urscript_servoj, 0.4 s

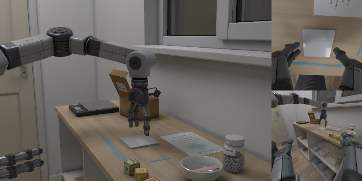R joints 25 37 -13 128 112 -61 38, 484 -46 151, 0 100 -7, 100 0 7, 126, tips 0 -75 146, 12 74 147, -12 74 147. L joints -40 112 39 81 -74 78 -40, 567 503 55, -1 0 -100, 71 -71 0, 91, tips 0 55 145, 12 -53 147, -12 -53 147. Torso joints 191. Camera 934 -486 388, -35 92 -19, 93 36 -1
servoj([0.4377, 0.6506, -0.2304, 2.2353, 1.9515, -1.0725, 0.6584]) # right
rq_move(0) # right
set_thumb([0.000, -0.075, 0.146]) # right
set_index([0.012, 0.074, 0.147]) # right
set_middle([-0.012, 0.074, 0.147]) # right
servoj([-0.6963, 1.9496, 0.6754, 1.4111, -1.2961, 1.3689, -0.7045]) # left
rq_move(71) # left
set_thumb([0.000, 0.055, 0.145]) # left
set_index([0.012, -0.053, 0.147]) # left
set_middle([-0.012, -0.053, 0.147]) # left
set_torso([0.191])

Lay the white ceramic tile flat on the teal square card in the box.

servoj([0.4368, 0.6510, -0.2296, 2.2363, 1.9518, -1.0721, 0.6584]) # right
servoj([-0.7300, 1.9571, 0.6625, 1.4225, -1.2901, 1.3176, -0.6902]) # left
rq_move(70) # left
set_thumb([0.000, 0.054, 0.146]) # left
